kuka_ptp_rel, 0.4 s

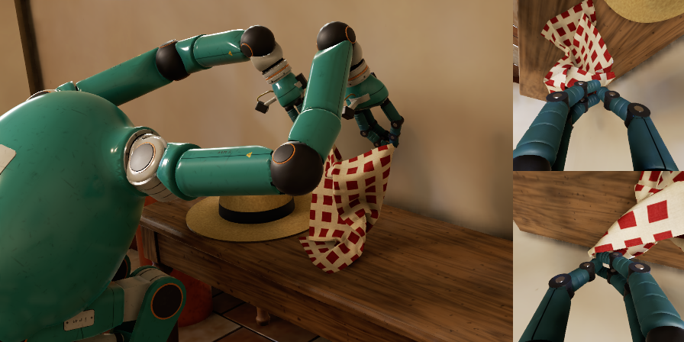R joints 5 99 80 107 -97 109 101, 518 -511 707, 36 -24 -90, -11 95 -30, 0, tips 0 -3 146, 12 5 147, -12 2 146. L joints 160 6 -69 65 -94 77 129, 499 -331 690, 27 -43 -86, 83 56 -2, 0, tips 0 6 147, 12 -5 147, -12 -5 148. Torso joints 19. Camera -742 -1545 1243, 62 71 -34, 73 -68 -8

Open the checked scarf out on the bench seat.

R: PTP_REL {A1 0.62, A2 4.13, A3 -0.60, A4 -6.93, A5 -7.91, A6 -4.62, A7 6.60}
R: GRIP(0.4)
L: PTP_REL {A1 -1.06, A2 2.37, A3 4.28, A4 -0.93, A5 -7.33, A6 -2.58, A7 -2.59}
L: GRIP(0.2)
